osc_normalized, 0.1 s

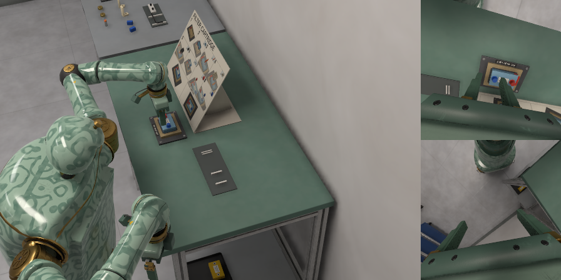R 382 -125 207, 0 1 -100, 0 100 1, 110. L 193 529 101, 0 1 -100, -50 87 1, 38. Base. Camera 739 -895 1461, -18 69 -70, 98 21 -5

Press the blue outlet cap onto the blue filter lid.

[0.000, 0.000, 0.000, 0.000, 0.000, 0.000, -1.00, -0.032, -0.076, 0.053, 0.000, 0.000, 0.000, 0.20, 0.000, 0.000, 0.000]
